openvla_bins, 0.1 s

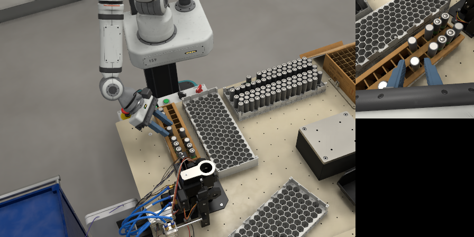R -36 32 1403, 74 56 36, -27 75 -60, 34. Camera 1144, -9 -65 -76

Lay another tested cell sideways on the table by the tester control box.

128 128 128 128 128 128 0
